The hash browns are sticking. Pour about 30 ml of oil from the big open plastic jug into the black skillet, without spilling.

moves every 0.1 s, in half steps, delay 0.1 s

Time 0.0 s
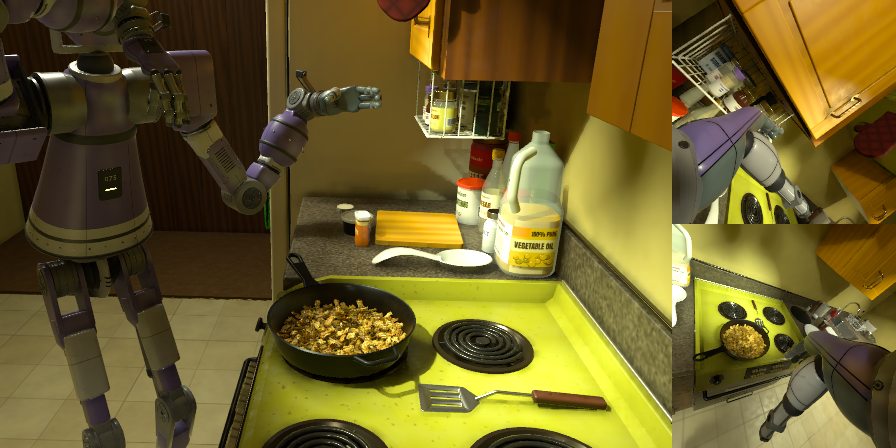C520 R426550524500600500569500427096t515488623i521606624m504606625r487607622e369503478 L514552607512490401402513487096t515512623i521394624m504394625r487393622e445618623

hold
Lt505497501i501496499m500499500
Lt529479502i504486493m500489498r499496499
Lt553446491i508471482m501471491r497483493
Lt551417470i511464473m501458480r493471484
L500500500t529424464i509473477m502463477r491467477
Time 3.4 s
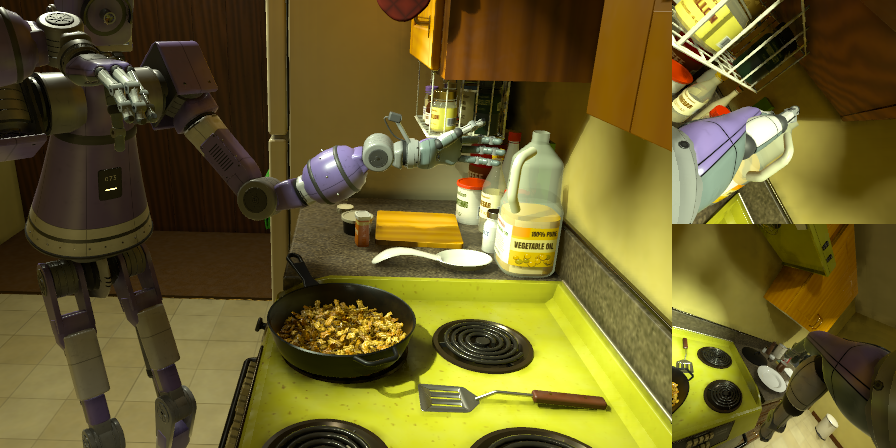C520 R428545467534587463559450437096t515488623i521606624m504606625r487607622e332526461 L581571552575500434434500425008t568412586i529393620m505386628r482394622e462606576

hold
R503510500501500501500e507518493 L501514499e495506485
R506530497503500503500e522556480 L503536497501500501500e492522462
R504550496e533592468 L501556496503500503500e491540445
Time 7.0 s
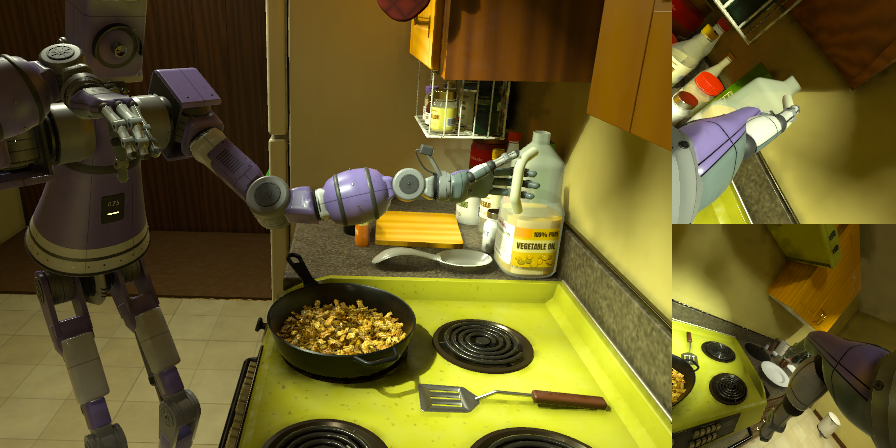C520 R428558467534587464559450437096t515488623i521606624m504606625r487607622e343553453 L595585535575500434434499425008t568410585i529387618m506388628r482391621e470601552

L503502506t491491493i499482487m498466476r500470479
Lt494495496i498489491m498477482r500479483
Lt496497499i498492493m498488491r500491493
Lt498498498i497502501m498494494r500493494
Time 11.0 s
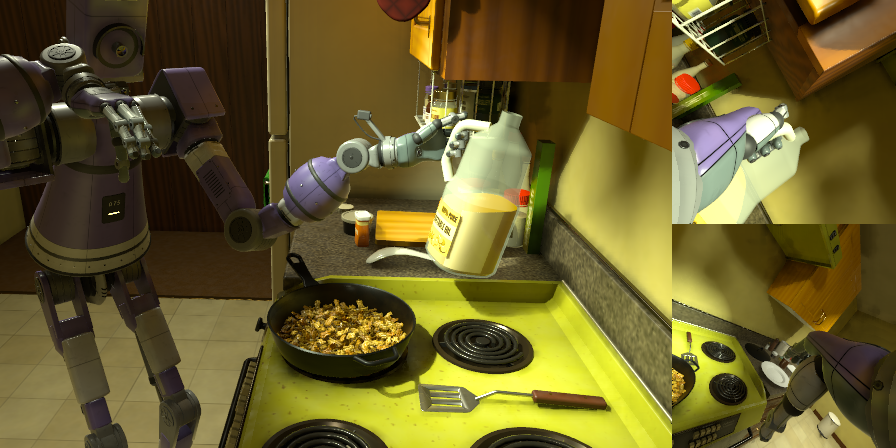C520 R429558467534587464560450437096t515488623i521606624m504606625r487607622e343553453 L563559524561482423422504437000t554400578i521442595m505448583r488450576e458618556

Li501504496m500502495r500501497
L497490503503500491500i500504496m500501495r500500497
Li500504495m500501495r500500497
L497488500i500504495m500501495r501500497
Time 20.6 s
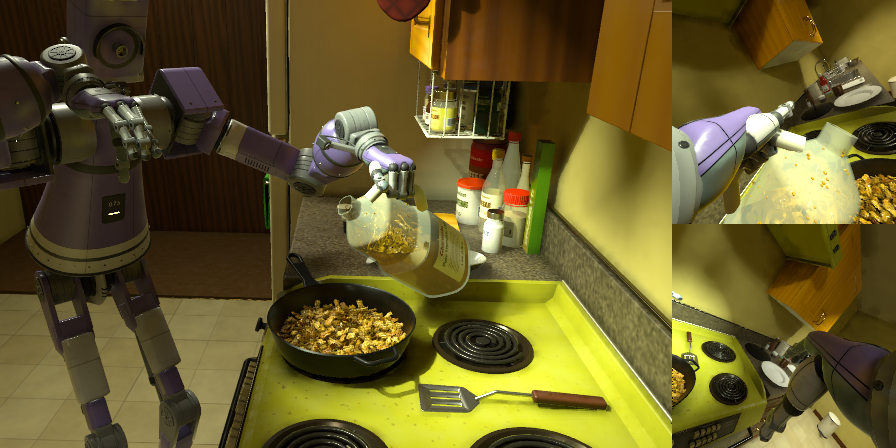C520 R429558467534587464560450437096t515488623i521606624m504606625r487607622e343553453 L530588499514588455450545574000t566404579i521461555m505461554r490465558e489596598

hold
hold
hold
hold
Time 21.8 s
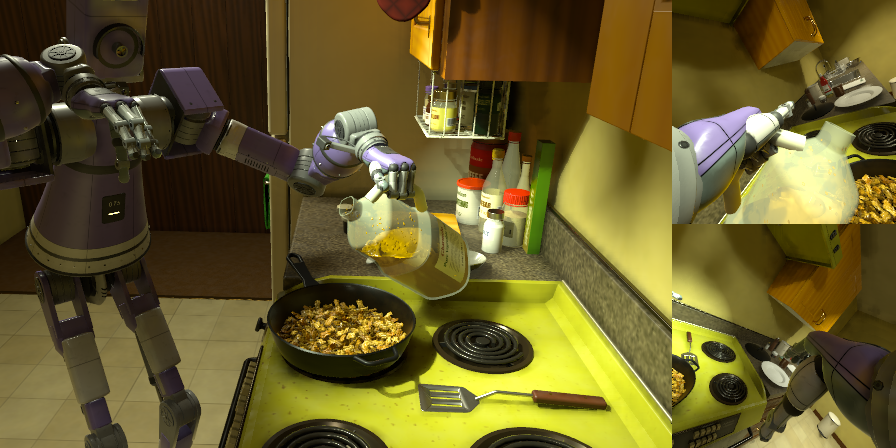C520 R429558467534587464560450437096t515488623i521606624m504606625r487607622e343553453 L530588499514588455450545574000t565404579i520461555m505461554r489464559e489596598

hold
hold
hold
hold
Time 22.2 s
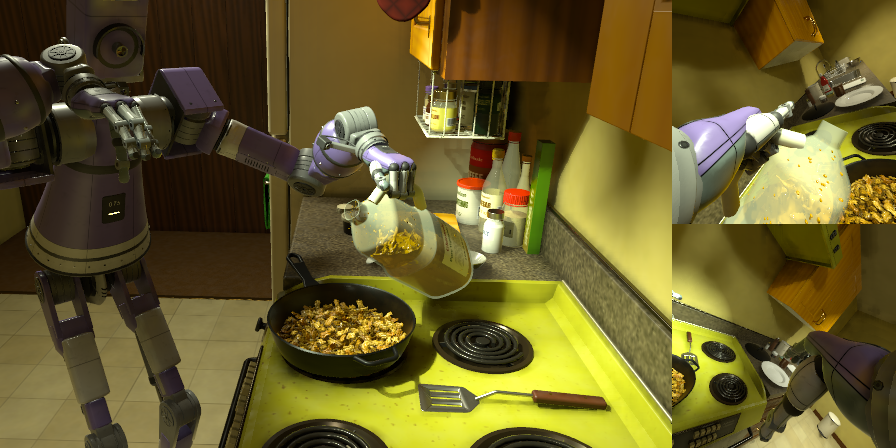C520 R429558467534587464560450437096t515488623i521606624m504606625r487607622e343553453 L530588499514588455450545574000t565404579i521462555m505461554r489464559e489596598

hold
hold
hold
hold
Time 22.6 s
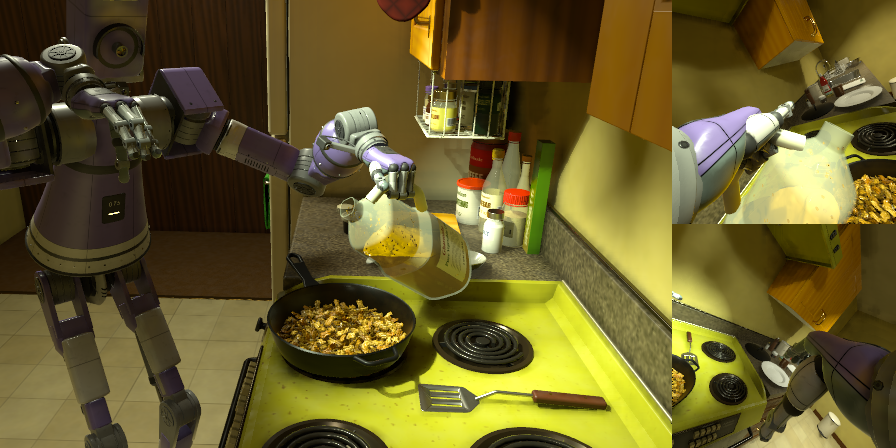C520 R429558467534587464560450437096t515488623i521606624m504606625r487607622e343553453 L530588499514588455450545574000t565404579i521461556m505461554r489465558e489596598

hold
hold
hold
hold
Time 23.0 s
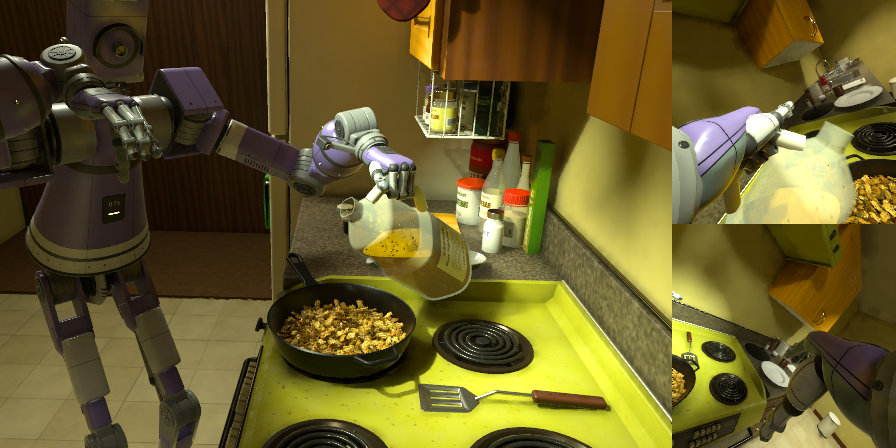C520 R429558467534587464560450437096t515488623i521606624m504606625r487607622e343553453 L530588499514588455450545574000t565404579i521461556m505461554r489465558e489596598

hold
hold
hold
hold
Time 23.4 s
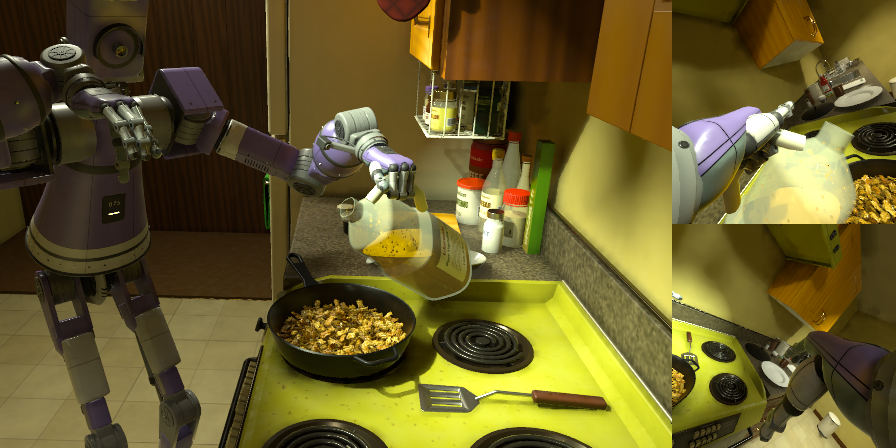C520 R429558467534587464560450437096t515488623i521606624m504606625r487607622e343553453 L530588499514588455450545574000t565404579i521461556m505461554r489465558e489596598

L502482507510500490500
L510476512508498488500
L522470521507494487500
L529468527508492486500
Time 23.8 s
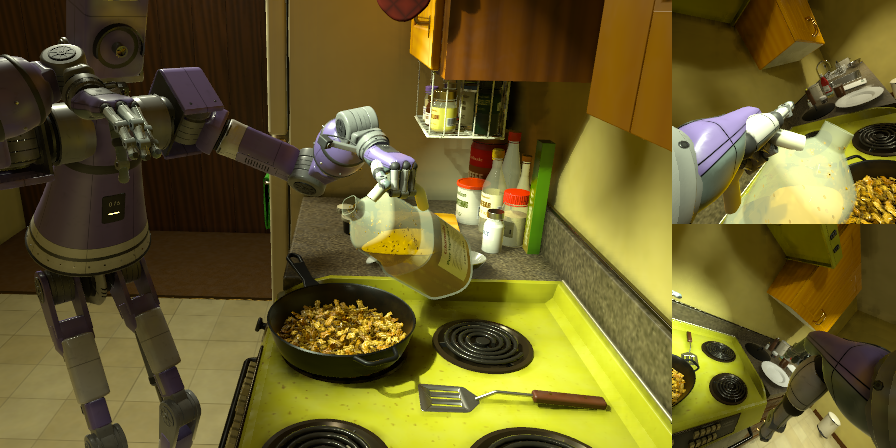C520 R429558467534587464560450437096t515488623i521606624m504606625r487607622e343553453 L531587500514588454450546573000t565404579i521461556m505461554r489465558e489596599

L535468530507492487500
L536470531507492487500
L535474530507494487500
L538480530507494487500
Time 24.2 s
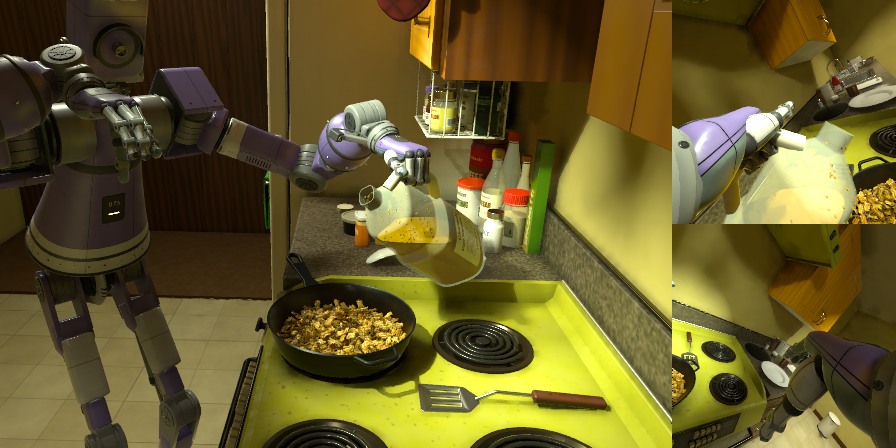C520 R429558467534587464560450437096t515488623i521606624m504606625r487607622e343553453 L539583505519586453447549569000t565404579i521461555m505461554r489465558e490594601

L541484530509494487500
L541490530
L539494528511500488500
L538498527512500487500
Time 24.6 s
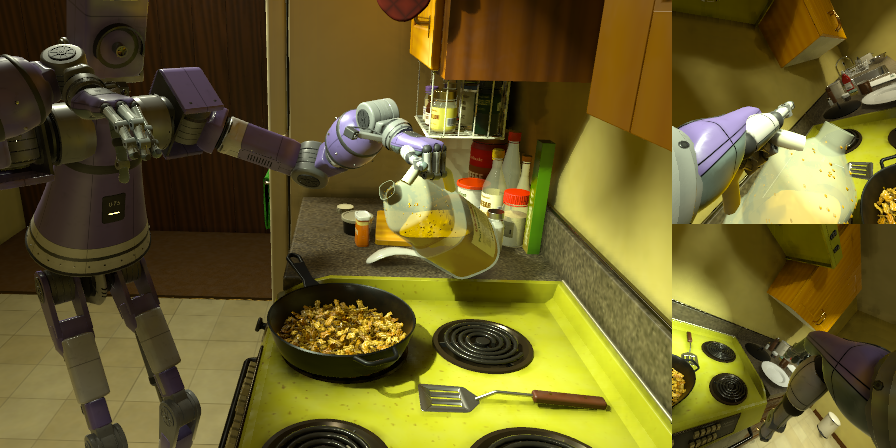C520 R429558467534587464560450437096t515488623i521606624m504606625r487607622e343553453 L548582511523585453445551567000t565404579i521461555m505461554r489465558e490592603

L533502523515500484500
L523508516516500483500
L503518506519500482500
L486526495521500481500
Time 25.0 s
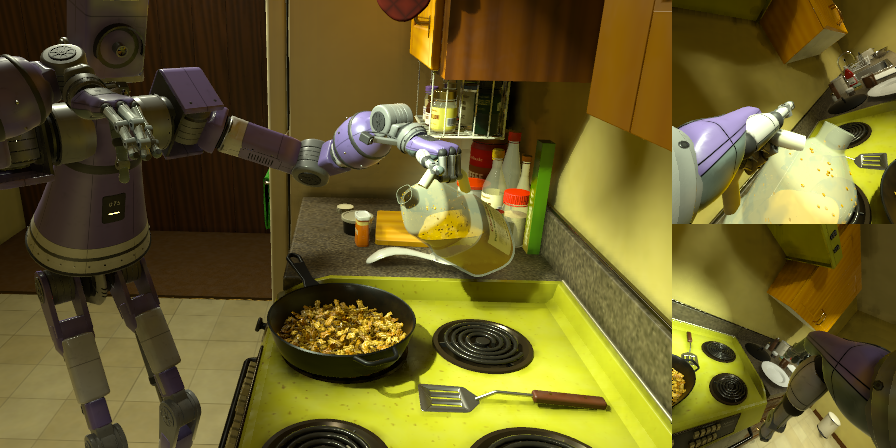C520 R429558467534587464560450437096t515488623i521606624m504606625r487607622e343553453 L556585515526586455447551568000t565404579i521461555m505461554r489465558e490592604

L473526488519500480500
L468526484518500481500
L468524481516500483500
L470522483515500487500
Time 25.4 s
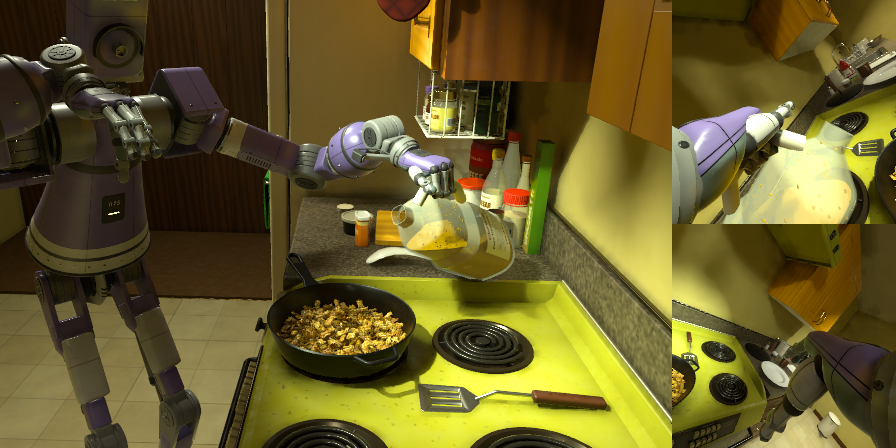C520 R429558467534587464560450437096t515488623i521606624m504606625r487607622e343553453 L553592513533586460451551571000t565404579i521461555m505461554r489465558e489595606

L475520485
L483512489508502494500
L489504495507502496500
hold
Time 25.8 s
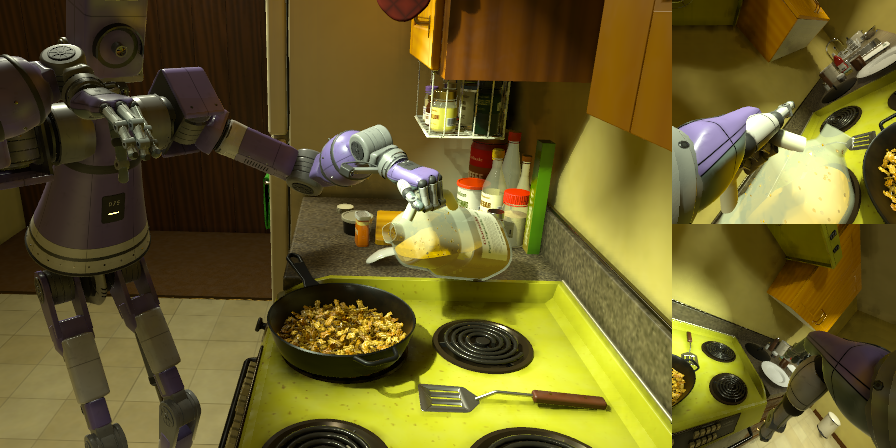C520 R429558467534587464560450437096t515488623i521606624m504606625r487607622e343553453 L548597510538586465454550573000t566405579i521461555m505461554r489464556e488598605

L496496499
hold
hold
L496494502
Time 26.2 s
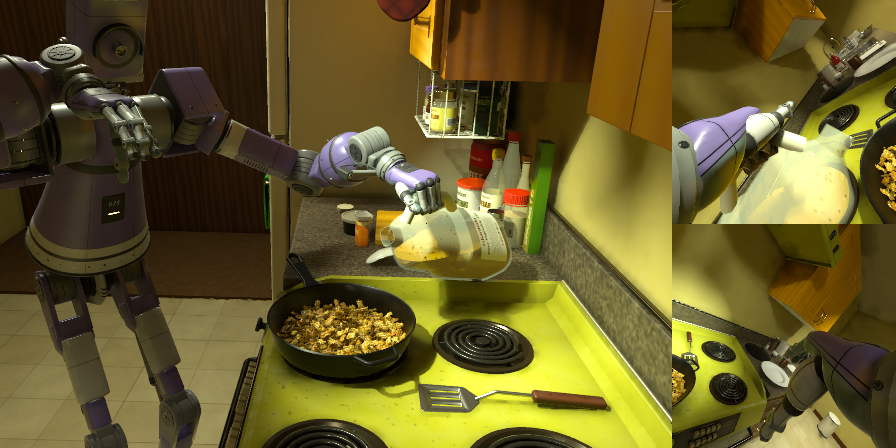C520 R429558467534587464560450437096t515488623i521606624m504606625r487607622e343553453 L548597509538586465455550574000t566405579i521461555m505461554r489464556e487598605

L494496500504500498500
L493500499506500497500
L491502495507500496500
L490504493505498494500
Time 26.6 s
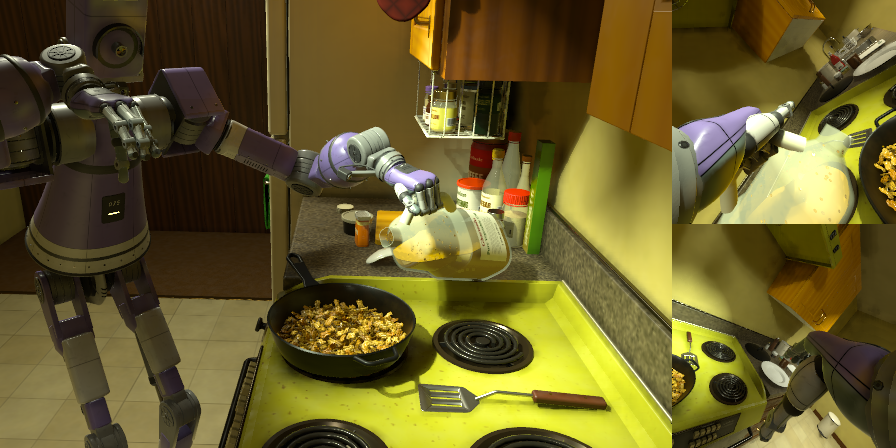C520 R429558467534587464560450437096t515488623i521606624m504606625r487607622e343553453 L547598509539586466456550575000t566405579i521461555m505461554r489464556e487598605

L487504493507498493500
L487506493507500493500
L486508492507500493500
L486508492510500493500
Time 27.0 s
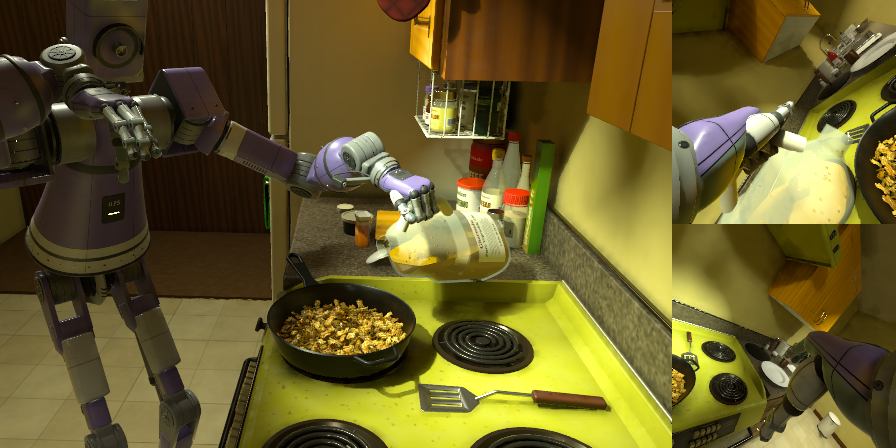C520 R429558467534587464560450437096t515488623i521606624m504606625r487607622e343553453 L546601508542585469457549576000t566405579i521461555m505461554r489464556e487600604

L487508493510500493500
L489504495
L490502496505500494500
L491500497
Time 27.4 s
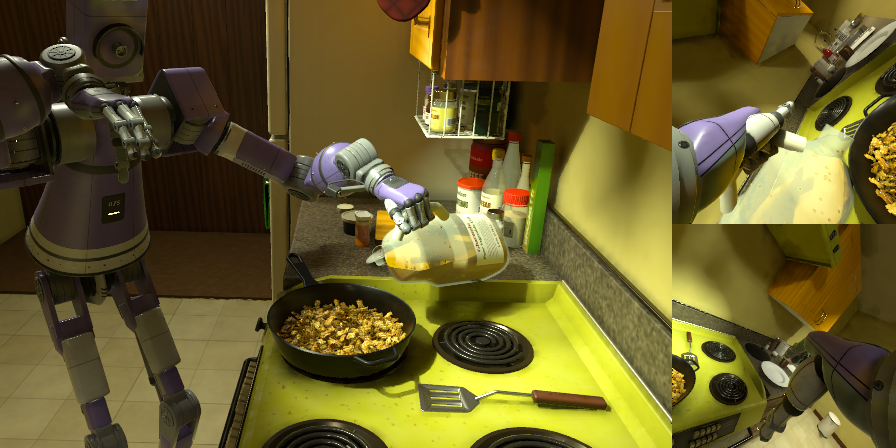C520 R429558467534587464560450437096t515488623i521606624m504606625r487607622e343553453 L544604506546584472460548578000t566405579i521461555m505461554r489464556e486602603

L494496497
L496494499504500498500
hold
hold
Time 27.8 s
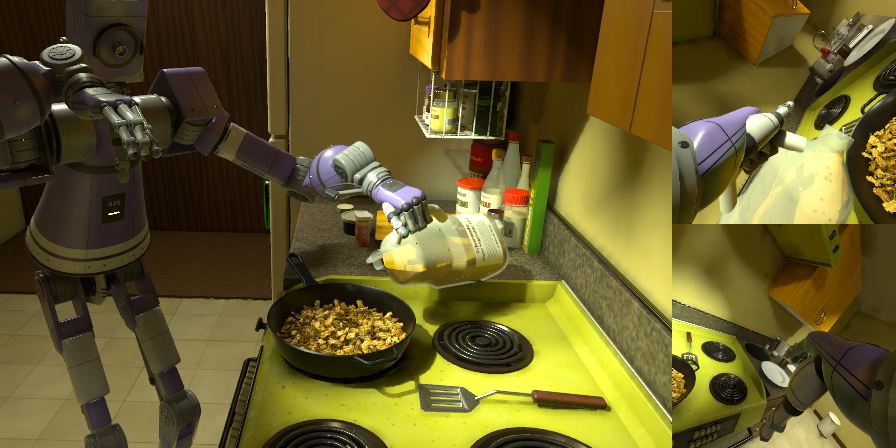C520 R429558467534587464560450437096t515488623i521606624m504606625r487607622e343553453 L544605506548584473461548579000t566405579i521461555m505461554r489464556e486602603

hold
hold
hold
hold
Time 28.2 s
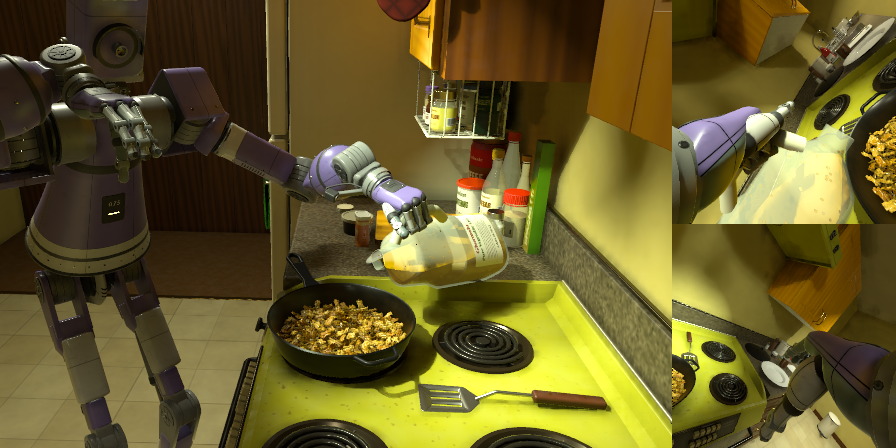C520 R429558467534587464560450437096t515488623i521606624m504606625r487607622e343553453 L544605506548584473461548579000t566405579i521461555m505461554r489464556e486602603

hold
hold
hold
hold
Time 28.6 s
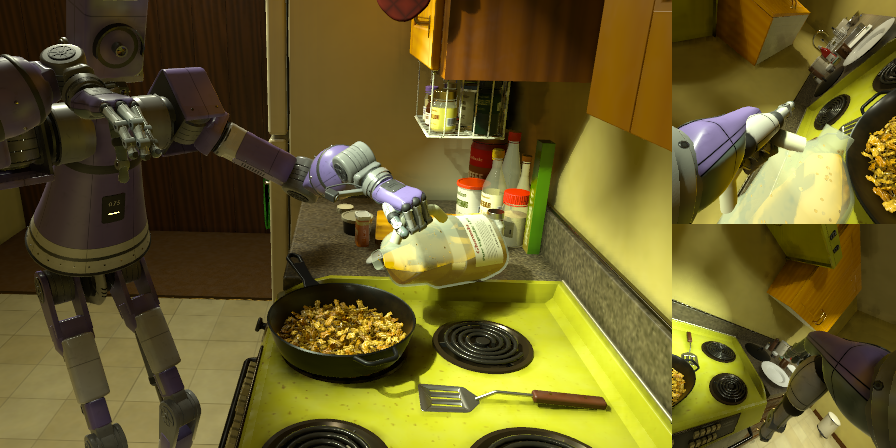C520 R429558467534587464560450437096t515488623i521606624m504606625r487607622e343553453 L544605506548584473461548579000t566405579i521461555m505461554r489464556e486602603

hold
hold
hold
hold
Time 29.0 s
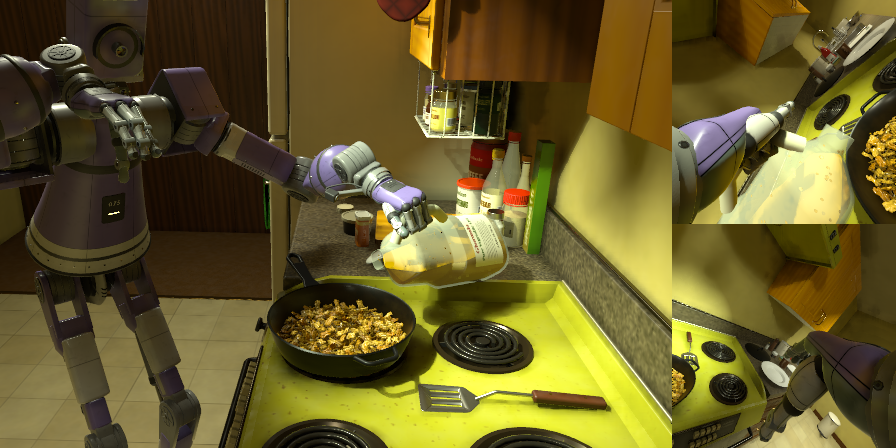C520 R429558467534587464560450437096t515488623i521606624m504606625r487607622e343553453 L544605506548584473461548579000t566405579i521461555m505461554r489464556e486602603

hold
hold
L496490502
L500484506500500503500
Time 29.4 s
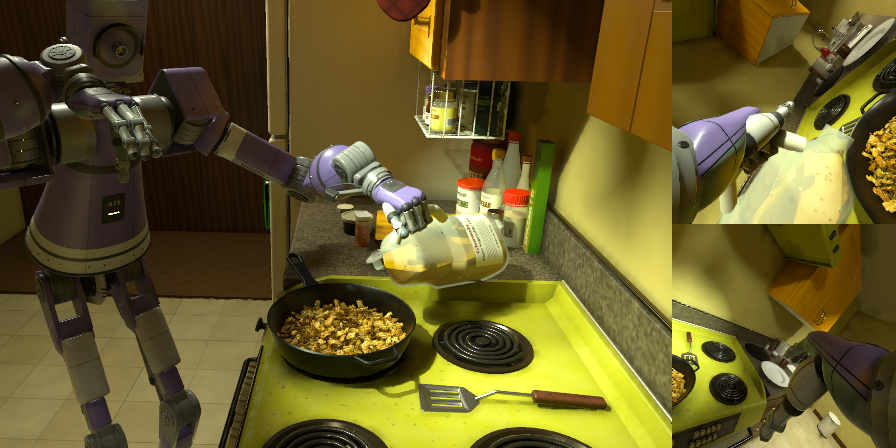C520 R429558467534587464560450437096t515488623i521606624m504606625r487607622e343553453 L544605506548584473461548579000t566405579i521461555m505461554r489464556e486602603

L506476508497500506500
L509472511496498507500
L509474511496498507500
L510474512496500507500
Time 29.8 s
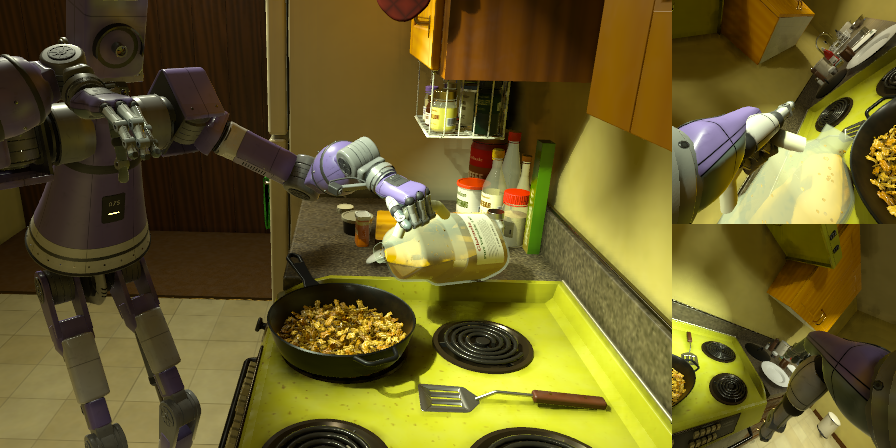C520 R429558467534587464560450437096t515488623i521606624m504606625r487607622e343553453 L545602507545585470459549577000t566405579i521461555m505461554r489464556e486601604

L510476512496500507500
L509478511495500509500
L506482508496500510500
L503488506
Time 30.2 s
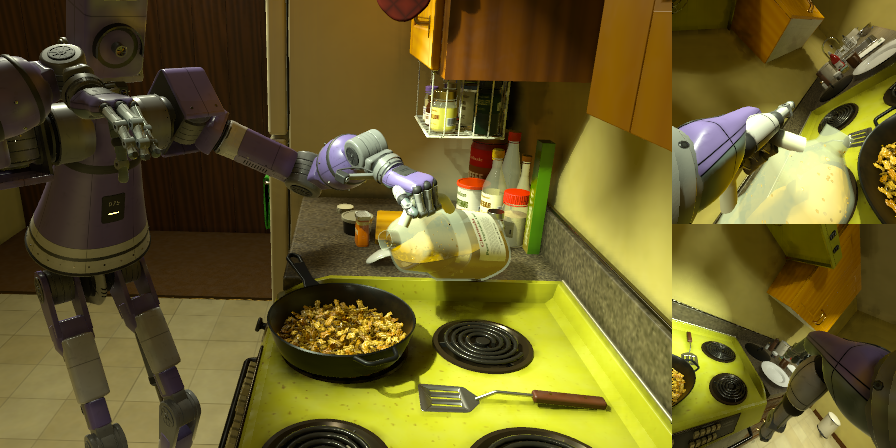C520 R429558467534587464560450437096t515488623i521606624m504606625r487607622e343553453 L547598509539585466456550574000t566405579i521461555m505461554r489464556e487599605

hold
hold
hold
L497496500
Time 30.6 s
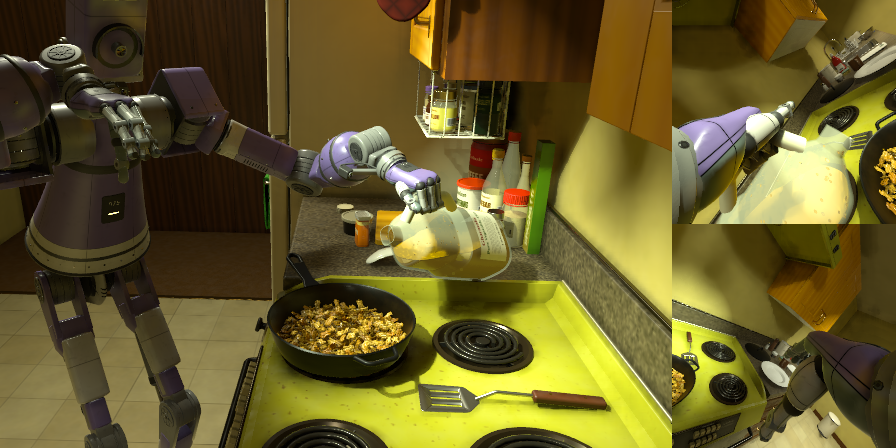C520 R429558467534587464560450437096t515488623i521606624m504606625r487607622e343553453 L548597509537586464454550574000t566405579i521461556m505461553r489464556e487598605

L496498499
L494500497503500497500
L491504495504500496500
L489506495505498494500
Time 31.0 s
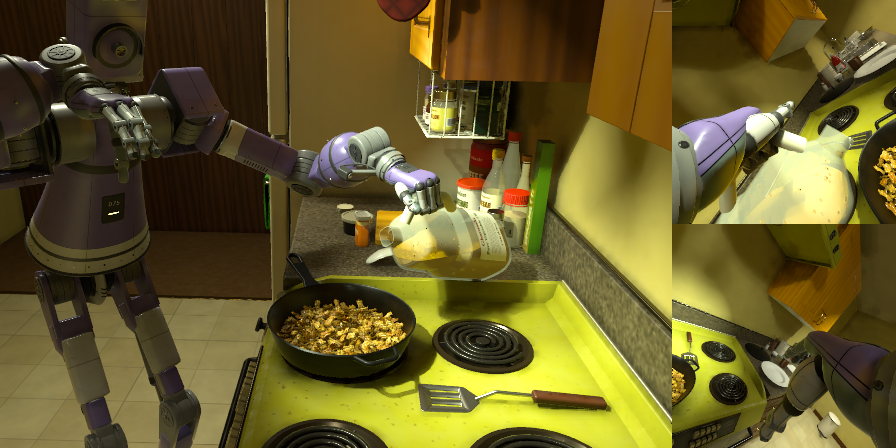C520 R429558467534587464560450437096t515488623i521606624m504606625r487607622e343553453 L547598509538586465455550574000t566405579i521461555m505461553r489464556e487599605

L489506495507498496500
L487508493508500494500
L488508492507500493500
L486510492507500493500
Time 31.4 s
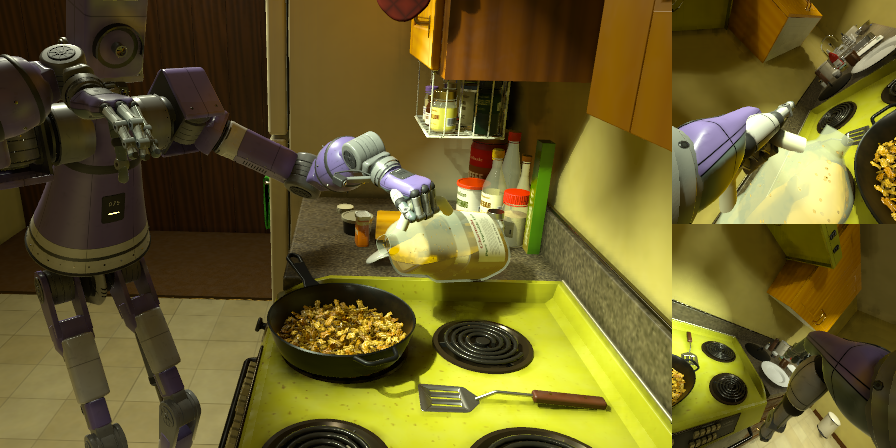C520 R429558467534587464560450437096t515488623i521606624m504606625r487607622e343553453 L546600508541585468457549575000t566405579i521461556m505461553r489464556e487600604

L486510492507500493500
L487510493508500494500
L490508493507500496500
L490504493507500496500
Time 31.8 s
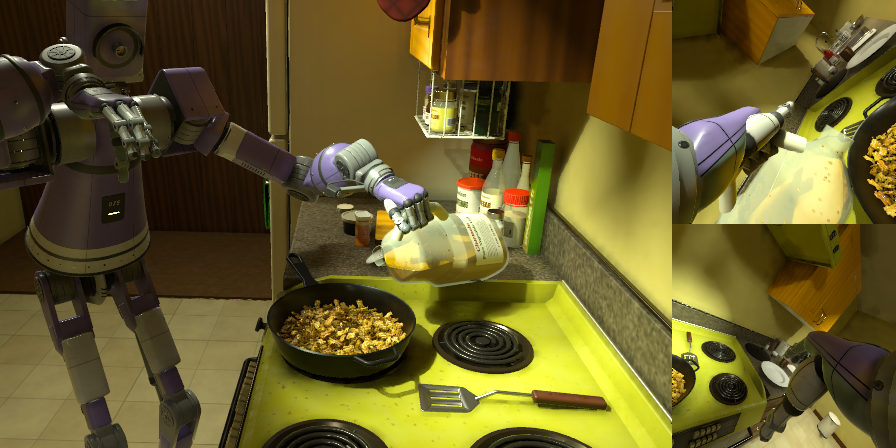C520 R429558467534587464560450437096t515488623i521606624m504606625r487607622e343553453 L544604506546584471459548577000t566405579i521461556m505461553r489464556e486602603

L490502496504500496500
L491500497503500497500
hold
L496496499503500500500
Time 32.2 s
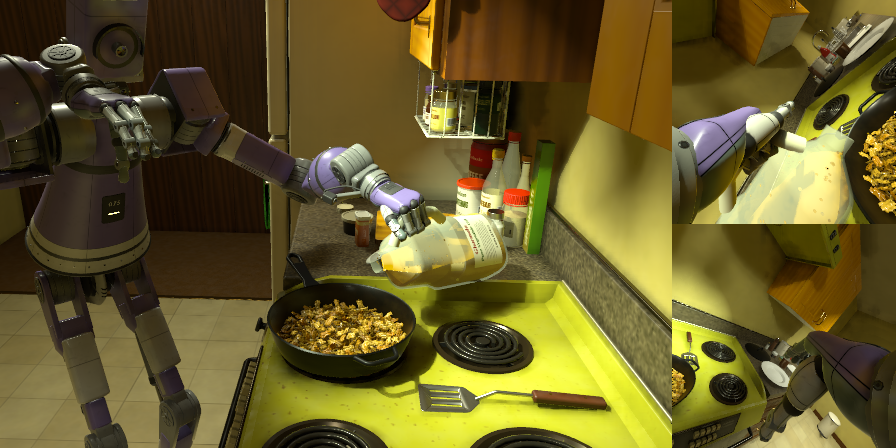C520 R429558467534587464560450437096t515488623i521606624m504606625r487607622e343553453 L543606505548583473461548579000t566405579i521461556m505461553r489464556e485603603

hold
hold
hold
hold
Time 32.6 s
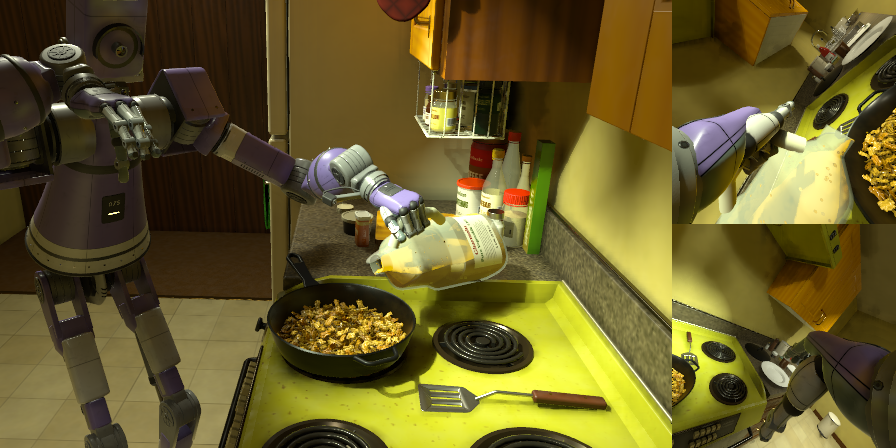C520 R429558467534587464560450437096t515488623i521606624m504606625r487607622e343553453 L543606505549583474461548579000t566405579i521461556m505461553r489464556e485603603

hold
hold
hold
hold
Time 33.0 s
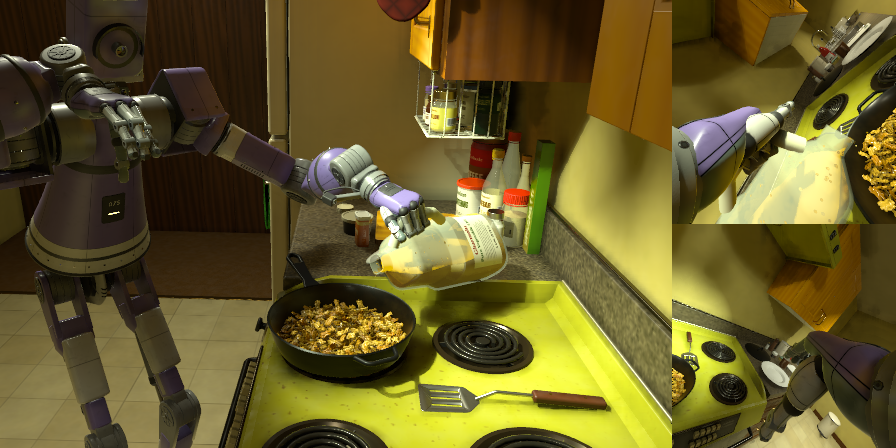C520 R429558467534587464560450437096t515488623i521606624m504606625r487607622e343553453 L543606505549583474461548579000t566405579i521461556m505461553r489464556e485603603

hold
hold
hold
hold
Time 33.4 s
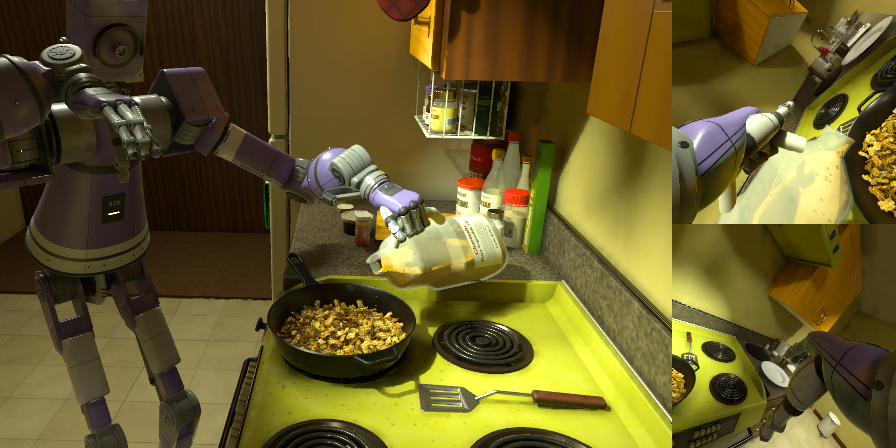C520 R429558467534587464560450437096t515488623i521606624m504606625r487607622e343553453 L543606505549583474461548579000t566405579i521461556m505461553r489464556e485603603

L493496499503500500500
L491498497504500498500
L494498497
hold
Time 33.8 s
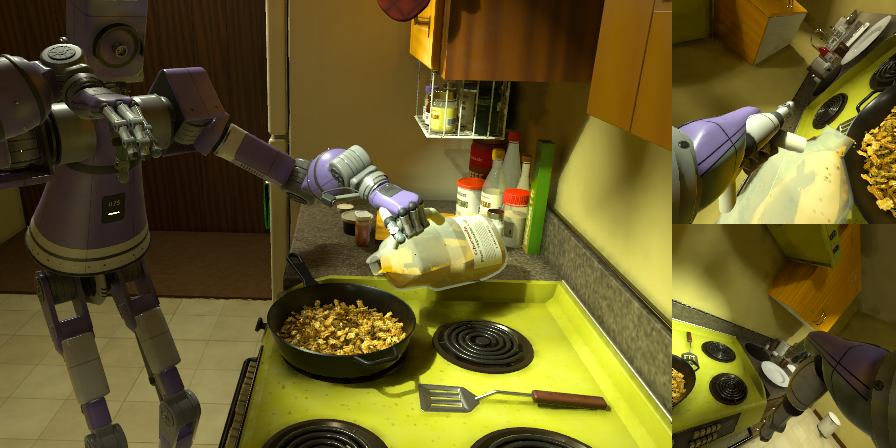C520 R429558467534587464560450437096t515488623i521606624m504606625r487607622e343553453 L542607505549583474461547579000t566405579i521461556m505461553r489464556e485603602

hold
hold
hold
hold
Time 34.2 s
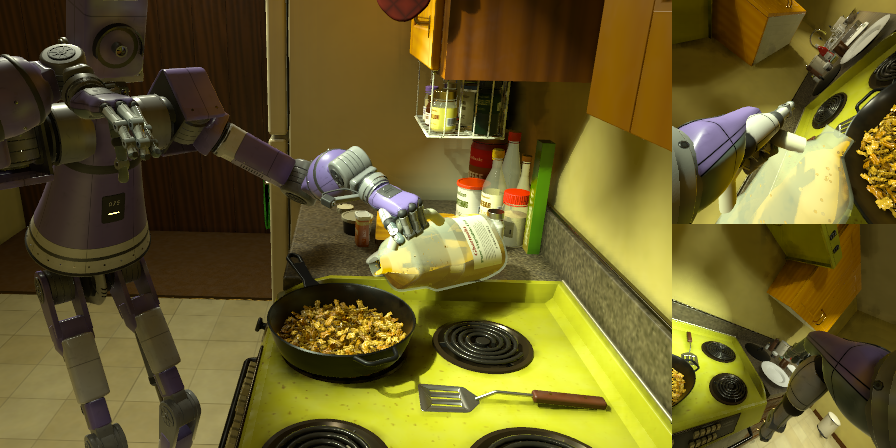C520 R429558467534587464560450437096t515488623i521606624m504606625r487607622e343553453 L542607505549583475462547579000t566405579i521461556m505461553r489464556e485604602

hold
hold
hold
hold
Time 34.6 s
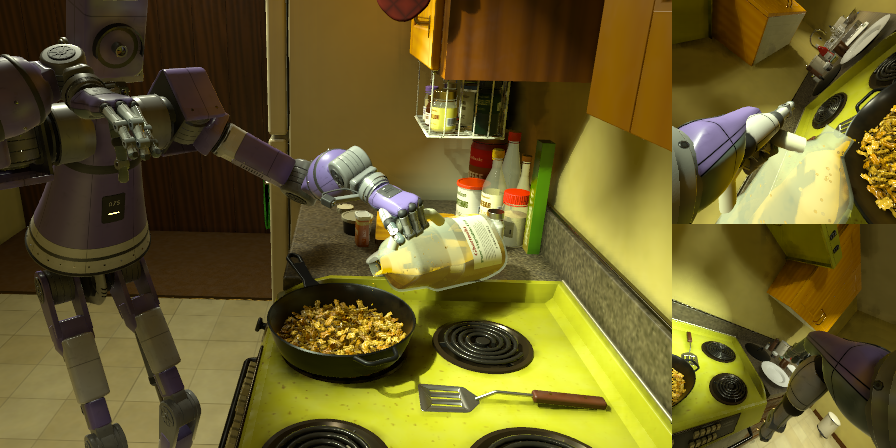C520 R429558467534587464560450437096t515488623i521606624m504606625r487607622e343553453 L542607505549583475462547579000t566405579i521461556m505461553r489464556e485604602

hold
hold
hold
hold
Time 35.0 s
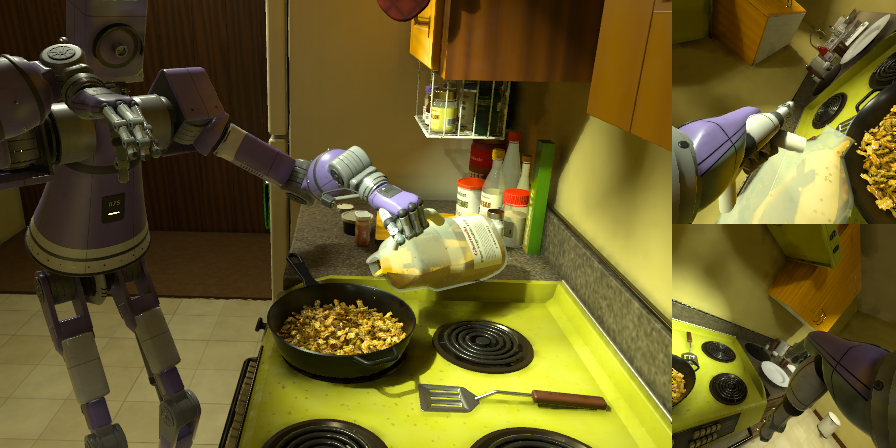C520 R429558467534587464560450437096t515488623i521606624m504606625r487607622e343553453 L542607505549583475462547579000t566405579i521461556m505461553r489464556e485604602

hold
hold
hold
hold
